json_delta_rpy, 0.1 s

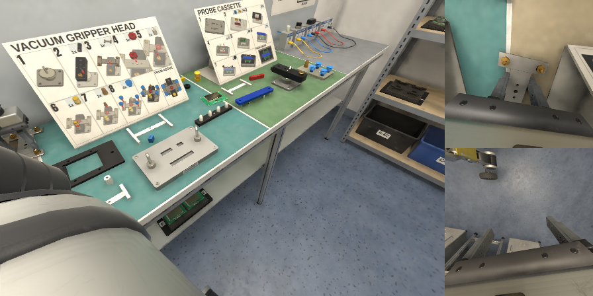R 350 -370 206, 0 0 -100, 97 24 0, 110. L 76 763 12, 0 0 -100, -94 33 0, 40. Base. Head 36 46. Camera 105 48 430, 56 41 -72, 59 -80 0

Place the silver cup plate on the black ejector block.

{"left": {"position": {"x": -0.1, "y": 0.1, "z": 3.9}, "grip": 0.27}}
